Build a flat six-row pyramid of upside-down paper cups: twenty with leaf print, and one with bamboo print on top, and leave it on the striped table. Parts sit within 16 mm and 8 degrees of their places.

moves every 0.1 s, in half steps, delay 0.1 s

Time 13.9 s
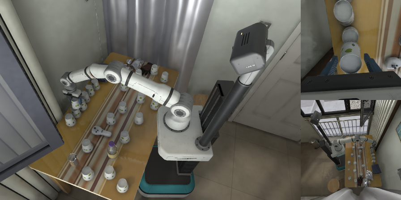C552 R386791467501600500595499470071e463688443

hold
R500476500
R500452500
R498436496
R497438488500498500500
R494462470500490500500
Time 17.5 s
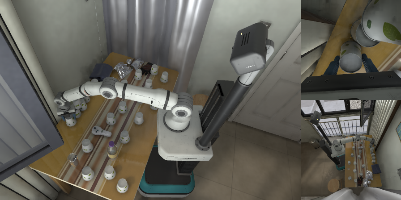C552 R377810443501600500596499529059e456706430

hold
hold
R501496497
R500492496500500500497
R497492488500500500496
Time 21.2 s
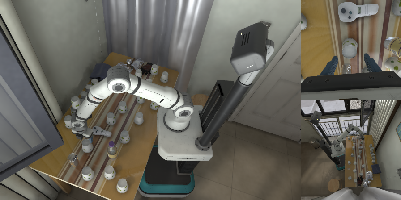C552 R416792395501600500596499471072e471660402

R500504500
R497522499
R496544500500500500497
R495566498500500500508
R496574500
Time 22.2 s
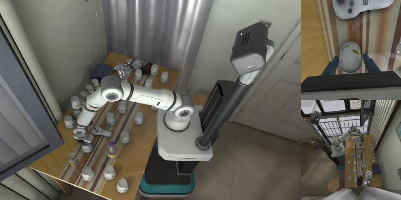C552 R415811395501600500596499471064e464674401

R500498500498500501497
hold
R500500500500500500497
R502500499
R502500499500500500497
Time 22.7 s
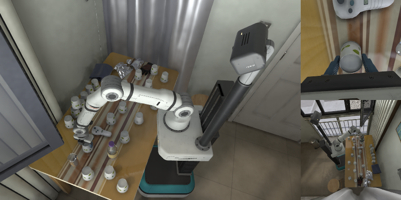C552 R415811395501600500596499471059e464674402

hold
R501496502
R497478503
R491456510500500500497
R476434530500500500496
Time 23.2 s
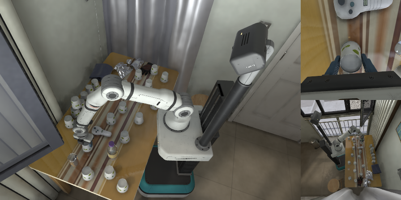C552 R414806396501600499596499471055e465671402

R461426552500500500508
R452428571
R449438579500500500508
R448446586
R447454590
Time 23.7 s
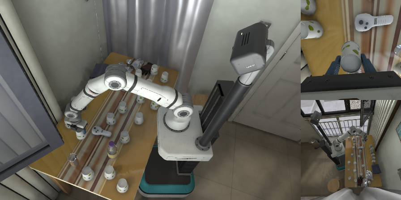C552 R404790411501600499596499471054e467665411

R447462595
R445468595
R445478595
R446490593
R456500575501500502508
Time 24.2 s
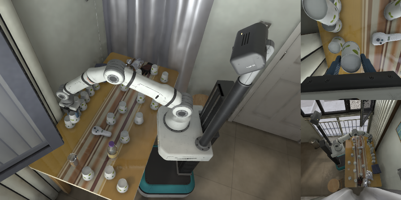C552 R388781438501600499596498471052e465673427

R468506553
R485504526
hold
R500498500
hold
R500500500500500500508
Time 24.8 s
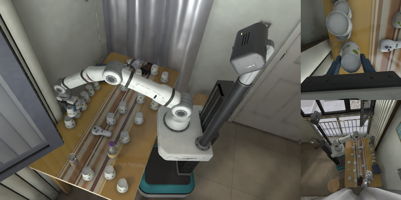C552 R384782445501600499596499471051e463678431

hold
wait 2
R488508507
R477520517
R476532519
R480536515
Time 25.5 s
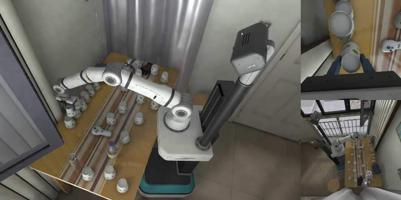C552 R382784447501600499596499471050e462682432

R489528509
R495518504500500500522
R501508502
R500502500
hold
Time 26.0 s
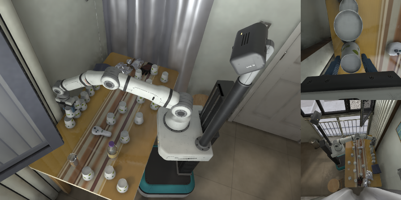C552 R379791449501600499596499471062e460690433

hold
hold
hold
hold
R500472500
R502446499
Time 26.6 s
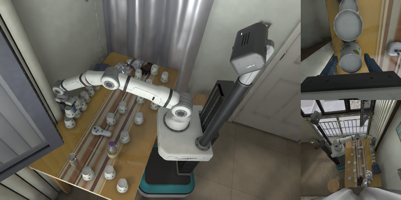C552 R379790449501600499596499471072e460690433

R509432496
R525442492
R553456482
R583472471
R603488462
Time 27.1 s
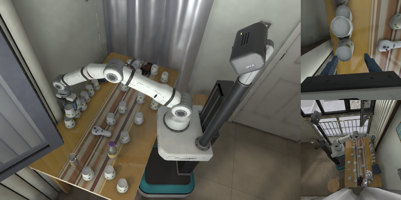C552 R387777446501600499596499471072e464675432

R611502459
R611510459
R611512459
R611514459
R611516459
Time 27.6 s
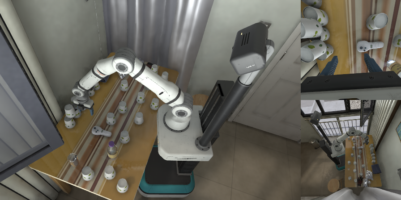C552 R418778435500600499596500471072e478650425

R611516459502500499500
R611516459
R612516461
R610518461
R609518460
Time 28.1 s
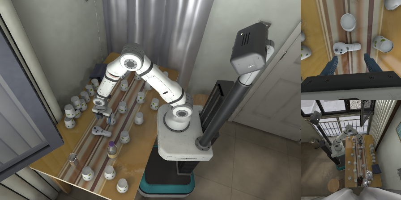C552 R444783425500600500596500471072e485642421

R609520460
R607522460
R602526465
R581524472
R557522480
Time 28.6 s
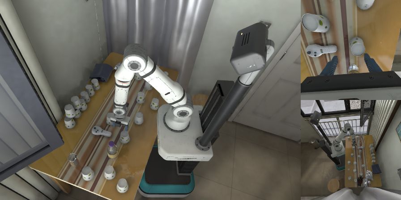C552 R471789415500600500596500471072e489639415

R528514490
hold
hold
hold
R496522502
R492546501500500500497
